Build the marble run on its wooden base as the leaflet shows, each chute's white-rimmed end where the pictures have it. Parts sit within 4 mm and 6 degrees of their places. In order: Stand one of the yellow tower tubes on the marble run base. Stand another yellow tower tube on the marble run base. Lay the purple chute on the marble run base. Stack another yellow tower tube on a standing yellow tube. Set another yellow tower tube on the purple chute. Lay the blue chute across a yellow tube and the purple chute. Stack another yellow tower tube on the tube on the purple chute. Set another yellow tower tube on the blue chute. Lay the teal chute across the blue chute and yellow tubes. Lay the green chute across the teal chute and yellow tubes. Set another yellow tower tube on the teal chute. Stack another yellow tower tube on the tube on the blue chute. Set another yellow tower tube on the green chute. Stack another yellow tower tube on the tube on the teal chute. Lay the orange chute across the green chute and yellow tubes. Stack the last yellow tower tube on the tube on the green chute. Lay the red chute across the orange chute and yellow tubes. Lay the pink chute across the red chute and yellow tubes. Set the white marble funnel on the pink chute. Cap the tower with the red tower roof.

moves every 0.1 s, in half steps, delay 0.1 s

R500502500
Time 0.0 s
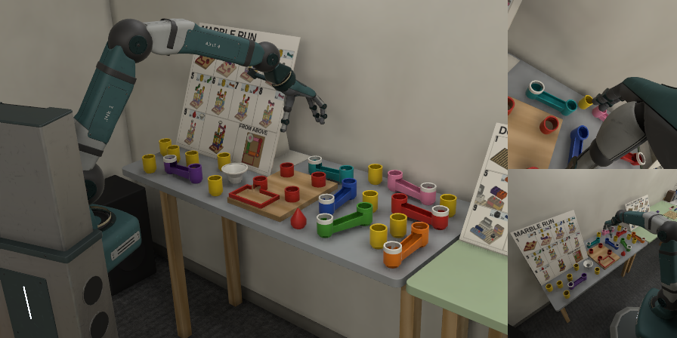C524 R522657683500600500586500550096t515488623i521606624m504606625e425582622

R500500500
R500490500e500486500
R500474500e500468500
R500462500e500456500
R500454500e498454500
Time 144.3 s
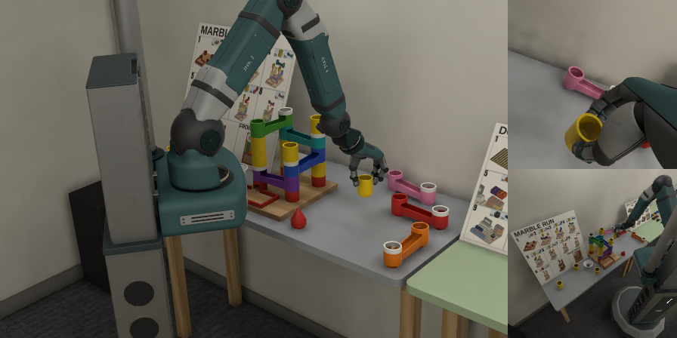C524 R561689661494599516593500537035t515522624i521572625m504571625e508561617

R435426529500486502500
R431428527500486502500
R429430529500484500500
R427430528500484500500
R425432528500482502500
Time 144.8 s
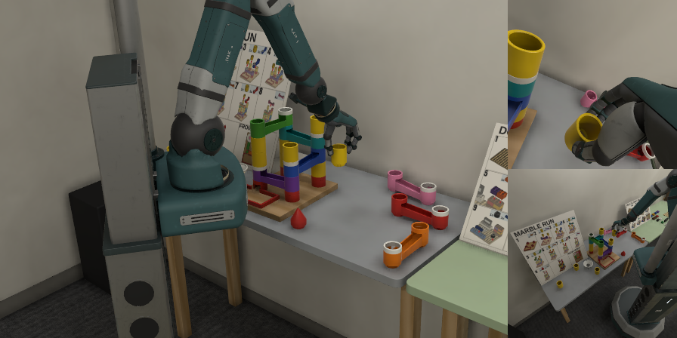C524 R544669667492599515587499549035t515522624i521572625m504571625e488547609

R423436528500482502500
R421442526500482502500
R423448522500482502500
R430460519500484502500
R438474516500486502500
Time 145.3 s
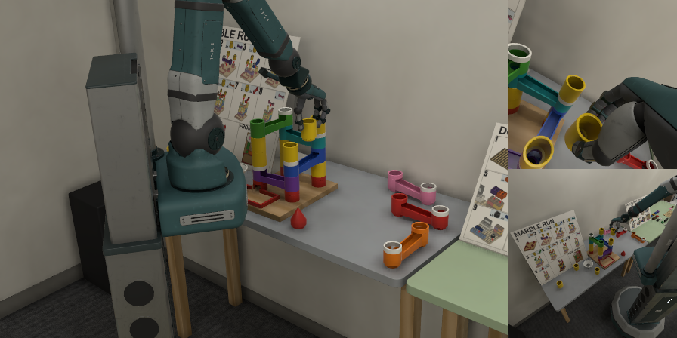C524 R524652672490599513578500562035t515522624i521572625m504571625e471541596

R448496513500488502500
R459518508500490500500
R474530503
R488528503
R496520502500500502500
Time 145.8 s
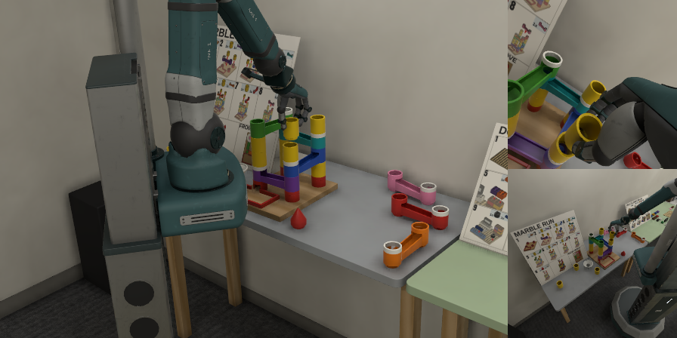C524 R514652674489599513573500569035t515522624i521572625m504571625e467540593

hold
hold
hold
R498510500
R498516500
R500518500502500498500
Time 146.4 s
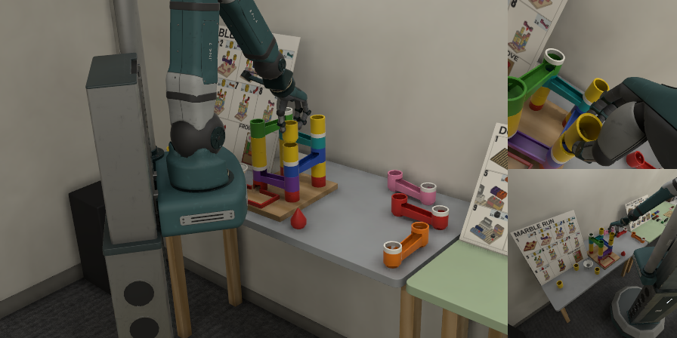C524 R514655674488598512573500568035t515522624i521572625m504571625e468540595

R500518502
R500520500500500500500
R500518500t500509499i500492499
R500512500t500503500i500497500m500499500
R500508500t500499500i500501500m500501500
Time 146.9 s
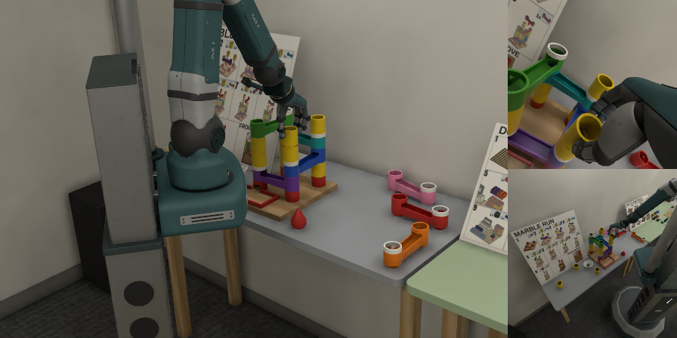C524 R514659674488598513573500569035t515522624i521572625m504571625e470541598

Rt500497500i500504500m500504500
Rt500496500i500506500m500506500
Rt500490500i500511500m500510500
Rt500493500i500508500
Ri500504499
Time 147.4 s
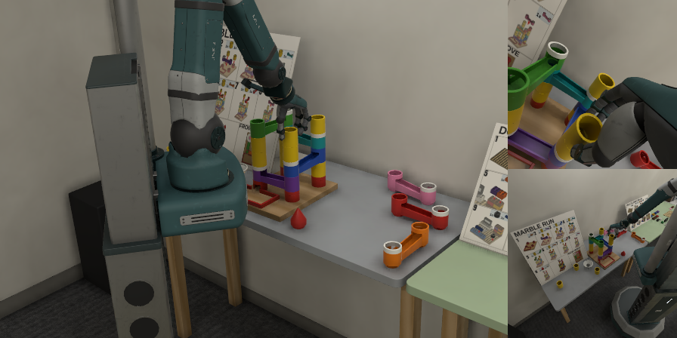C524 R514660674488598513573500569047t515516624i521578626m504577625e470541598

hold
R498496502500498500500
R494476503500496498500
R483462508500492496500
R470462519501484494500
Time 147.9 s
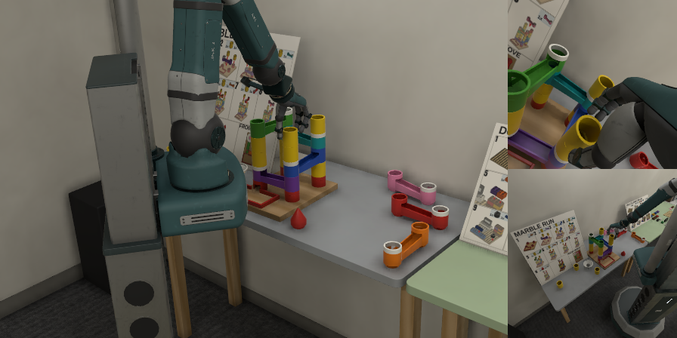C524 R513657675489599513572499570056t515512624i521582625m504582625e469541596

R455470529501476492500
R440480536501470490500
R429486541501466488500
R427490543501464488500
R425494544501464488500
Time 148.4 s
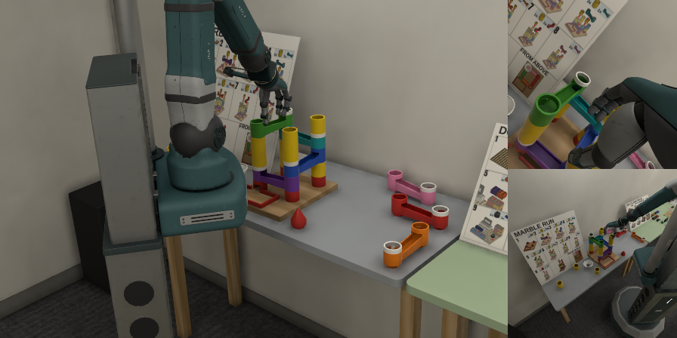C524 R501649682494599512554493584056t515512624i521582625m504582625e464540591

R423500544501464488500
R421512542501464488500
R421532540499462488500
R422554536497464488500
R427576528495466487500
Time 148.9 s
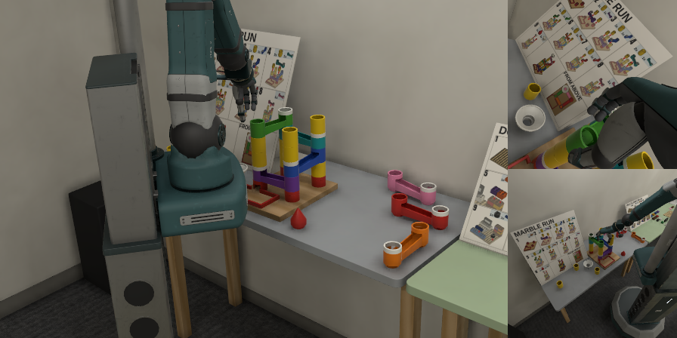C524 R483650692503599511522489597056t515512624i521582625m504582625e464540596

R431592523493468489500
R436604517493470489500
R442606512493472489500
R449602505493474491500
R456592501495478491500
